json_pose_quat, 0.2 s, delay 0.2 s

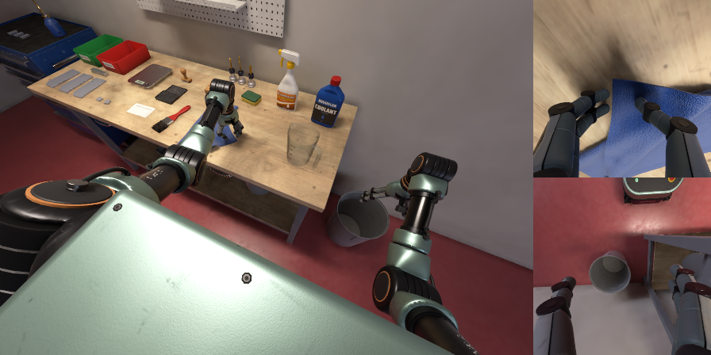R 544 -237 920, 0 0 -100, 0 100 0, 126, tips 0 -75 146, 12 74 147, -12 74 147. L 609 441 924, 5 7 -100, -83 55 0, 34, tips 0 26 146, 12 -25 147, -12 -25 147. Camera 117 30 1549, 48 23 -85, 43 -90 0
{"right": {"position": [0.544, -0.237, 0.920], "rotation": [0.001, 0.000, -1.000, 0.001], "gripper": 0.126, "thumb": [0.000, -0.075, 0.146], "index": [0.012, 0.074, 0.147], "middle": [-0.012, 0.074, 0.147]}, "left": {"position": [0.609, 0.441, 0.924], "rotation": [0.040, -0.472, 0.880, 0.019], "gripper": 0.034, "thumb": [0.000, 0.026, 0.146], "index": [0.012, -0.025, 0.147], "middle": [-0.012, -0.025, 0.147]}}

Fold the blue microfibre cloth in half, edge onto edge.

{"right": {"rotation": [0.001, 0.000, -1.000, 0.000]}, "left": {"position": [0.609, 0.441, 0.921], "gripper": 0.035, "thumb": [0.000, 0.027, 0.146]}}
